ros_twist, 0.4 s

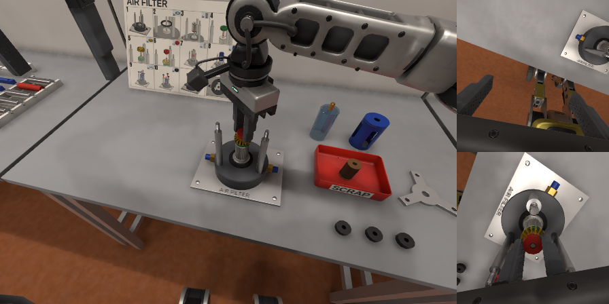R 416 1 141, 0 1 -100, 81 58 0, 25. L 331 229 314, 0 0 -100, 0 -100 0, 110. Base. Head 5 50. Camera 117 7 427, 64 6 -77, 9 -100 0

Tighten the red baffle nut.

right_twist: {linear: {x: -0.001, y: 0.001, z: 0.000}, angular: {x: 0.00, y: 0.00, z: 0.13}}
right_gripper: {position: 0.000}
left_twist: {linear: {x: 0.000, y: 0.000, z: 0.000}, angular: {x: 0.00, y: 0.00, z: 0.00}}
left_gripper: {position: 0.110}
cmd_vel: {linear: {x: 0.000, y: 0.000}, angular: {z: 0.000}}
head: {pan: 0.00, tilt: 0.00}
